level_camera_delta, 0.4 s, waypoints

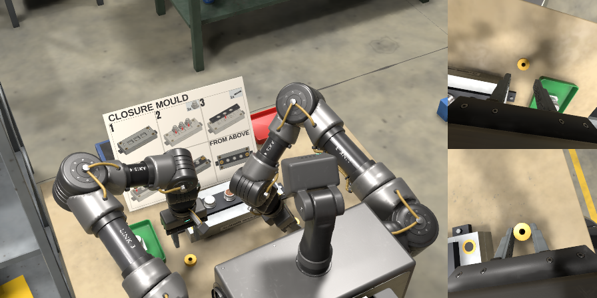R 156 1417 1068, 48 85 21, 41 0 -91, 32. L -136 1343 963, 0 100 -1, -91 0 -41, 46. Base. Camera 2299, -2 72 69, 100 3 0

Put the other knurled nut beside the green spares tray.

R500504500500500500468 L501501500 B500500500
